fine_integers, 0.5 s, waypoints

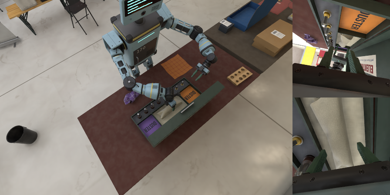R 597 -136 886, 13 0 -99, 99 0 13, 81. L 553 188 974, 0 -79 -61, 100 0 0, 40. Base. Camera 916 -515 2036, -41 21 -89, 60 79 -9
59675,-13587,88609,21458,21552,1426,8150,55263,18822,97371,16748,16773,-8198,4001,0,0,0

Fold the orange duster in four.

54927,-11186,99163,22188,22269,-30,8150,55273,18856,97352,16749,16779,-8198,4001,-22,0,0
